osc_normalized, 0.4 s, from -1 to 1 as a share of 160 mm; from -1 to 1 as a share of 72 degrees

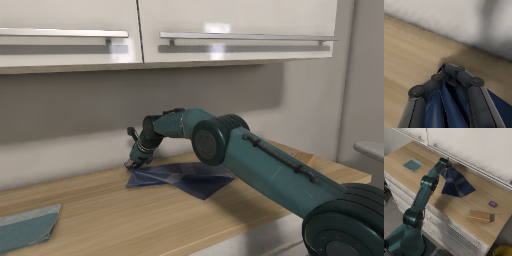R 749 292 23, 66 28 -70, 43 -90 5, 0, tips 0 -6 123, 10 3 124, -10 3 124. Camera 34 369 317, 89 -38 -24, -40 -91 -5

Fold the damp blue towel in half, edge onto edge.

[0.000, 0.000, 0.000, 0.000, 0.000, 0.000, 0.60, 0.000, -0.193, 0.048, 0.000, 0.190, 0.037, 0.000, 0.181, 0.036]
